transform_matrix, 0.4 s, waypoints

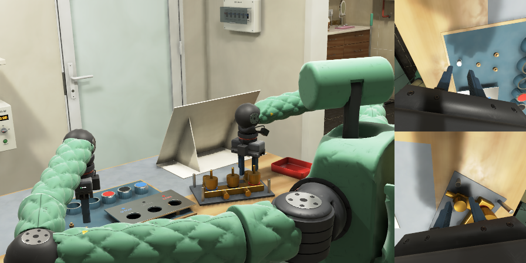R 519 -322 50, 0 0 -100, -100 4 0, 40. L 709 270 88, 0 0 -100, 74 -68 0, 35. Camera -335 1214 737, 55 -79 -29, -83 -56 -3
right matrix: -0.038 -0.999 -0.004 0.519 -0.999 0.038 -0.004 -0.322 0.004 0.003 -1.000 0.050; gripper: 0.040
left matrix: 0.676 0.737 -0.001 0.709 0.737 -0.676 -0.001 0.270 -0.001 0.000 -1.000 0.088; gripper: 0.035

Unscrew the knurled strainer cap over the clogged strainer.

right matrix: -0.029 -1.000 0.000 0.521 -1.000 0.029 -0.003 -0.320 0.003 0.000 -1.000 0.078
left matrix: 0.676 0.737 -0.001 0.709 0.737 -0.676 -0.001 0.270 -0.001 0.001 -1.000 0.088
